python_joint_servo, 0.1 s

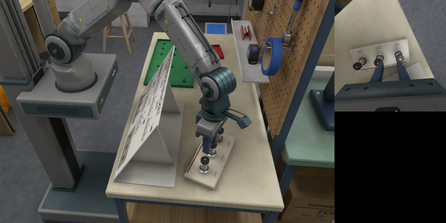R joints 15 47 -25 83 22 55 162, 574 -299 932, 0 0 -100, -47 -89 0, 34. Torso joints 540. Base. Camera 505 -848 1546, -8 74 -66, 100 9 -1
arm.servo_j([0.255, 0.818, -0.435, 1.443, 0.386, 0.965, 2.836])
arm.gripper.move(0.034)
torso.move(0.540)
base.move(0.000, 0.000, 0.000)

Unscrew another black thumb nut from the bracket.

arm.servo_j([0.180, 0.800, -0.407, 1.470, 0.361, 0.945, 2.884])
